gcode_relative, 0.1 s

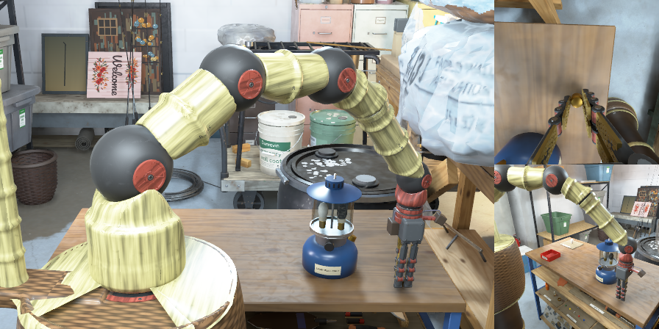R 523 -540 32, 0 1 -100, -98 -17 0, 23. Camera -780 -264 810, 93 9 -35, 10 -100 1

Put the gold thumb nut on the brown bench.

G91 G1 X0.9 Y0.8 Z-3.6 A0.0 B0.0 C0.0 S15.5
